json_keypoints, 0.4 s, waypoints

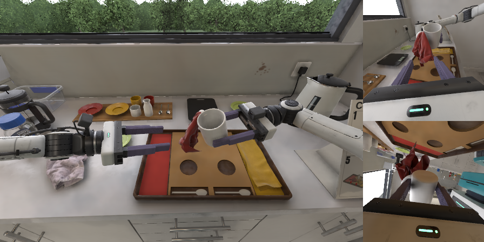R 470 -114 162, -16 98 -15, -98 -17 -10, 76. L 477 40 138, 28 -93 -23, -96 -29 0, 70. Base. Head -3 39. Camera 156 -4 464, 78 -4 -63, -5 -100 0
{"right": {"points": [488.3, -231.2, 180.0, 516.4, -105.9, 166.7, 422.7, -122.2, 157.7]}, "left": {"points": [443.8, 151.5, 166.1, 433.9, 26.8, 138.0, 520.3, 52.5, 138.3]}, "base": [0.0, 0.0, 0.000], "head": [-0.053, 0.680]}

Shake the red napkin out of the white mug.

{"right": {"points": [488.2, -231.5, 180.4, 511.4, -107.0, 166.9, 427.6, -121.6, 158.7]}, "left": {"points": [475.2, 112.7, 152.1, 460.4, -2.7, 102.2, 538.6, 14.8, 103.1]}, "base": [-0.1, 0.1, 0.000]}
